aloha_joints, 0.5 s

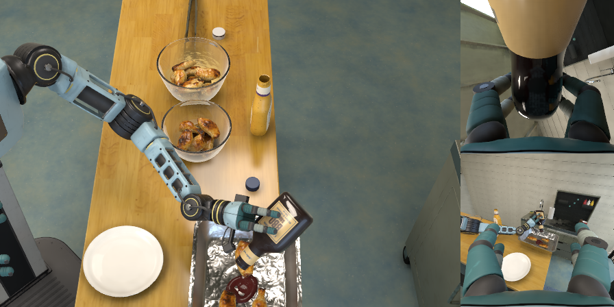R joints 18 12 7 140 78 -80 65, 418 -81 405, 44 90 -7, 90 -42 13, 112, tips 19 -66 131, 19 66 131, -19 66 131, -19 -66 131. L joints 28 35 -31 70 -91 -40 97, 697 409 219, 89 30 35, 11 60 -79, 44, tips 19 30 130, 19 -30 131, -19 -30 131, -19 29 131. Torso joints 805. Camera 1116 -213 1438, -41 45 -79, 71 70 3
[0.489, 0.609, -0.537, 1.216, -1.580, -0.701, 1.694, 0.39, 0.019, 0.030, 0.130, 0.019, -0.030, 0.131, -0.019, -0.030, 0.131, -0.019, 0.029, 0.131, 0.321, 0.215, 0.128, 2.441, 1.353, -1.402, 1.133, 1.00, 0.019, -0.066, 0.131, 0.019, 0.066, 0.131, -0.019, 0.066, 0.131, -0.019, -0.066, 0.131, 0.805]

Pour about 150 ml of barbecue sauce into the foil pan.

[0.487, 0.609, -0.535, 1.220, -1.579, -0.704, 1.699, 0.26, 0.019, 0.002, 0.120, 0.019, 0.011, 0.112, -0.019, 0.011, 0.112, -0.019, -0.011, 0.113, 0.320, 0.215, 0.130, 2.443, 1.354, -1.402, 1.133, 1.00, 0.019, -0.066, 0.131, 0.019, 0.066, 0.131, -0.019, 0.066, 0.131, -0.019, -0.066, 0.131, 0.805]
